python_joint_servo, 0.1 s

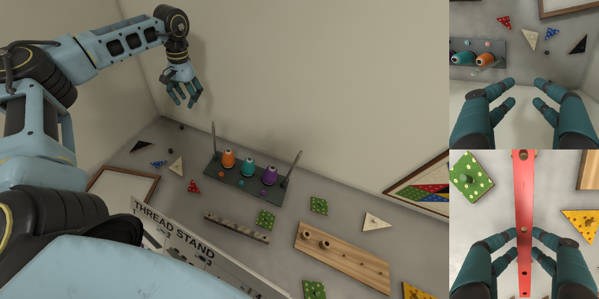R joints 61 113 -100 129 73 -55 21, 233 -439 51, -1 0 -100, 100 0 -1, 17, tips 18 -16 130, 19 17 131, -19 17 131, -19 -16 131. L joints 111 63 -106 83 -81 95 115, 509 393 276, 0 0 -100, -10 100 0, 29, tips 19 23 131, 19 -22 131, -19 -22 131, -19 22 131. Torso joints 733. Base. Head 28 50. Camera 120 36 628, 56 30 -77, 47 -88 0
right.servo_j([1.064, 1.972, -1.753, 2.259, 1.280, -0.954, 0.365])
right.gripper.move(0.017)
right.move_thumb(0.018, -0.016, 0.130)
right.move_index(0.019, 0.017, 0.131)
right.move_middle(-0.019, 0.017, 0.131)
right.move_ring(-0.019, -0.016, 0.131)
left.servo_j([1.942, 1.091, -1.842, 1.443, -1.409, 1.652, 2.005])
left.gripper.move(0.029)
left.move_thumb(0.019, 0.023, 0.131)
left.move_index(0.019, -0.022, 0.131)
left.move_middle(-0.019, -0.022, 0.131)
left.move_ring(-0.019, 0.022, 0.131)
torso.move(0.733)
base.move(0.000, 0.000, 0.000)
head.move(0.492, 0.876)

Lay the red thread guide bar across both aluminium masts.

right.servo_j([1.070, 1.978, -1.737, 2.269, 1.291, -0.973, 0.364])
right.gripper.move(0.002)
right.move_thumb(0.018, 0.005, 0.120)
right.move_index(0.019, -0.016, 0.112)
right.move_middle(-0.019, -0.016, 0.112)
right.move_ring(-0.019, 0.015, 0.113)
left.move_index(0.019, -0.023, 0.131)
left.move_middle(-0.019, -0.022, 0.130)
left.move_ring(-0.019, 0.022, 0.130)
head.move(0.489, 0.876)
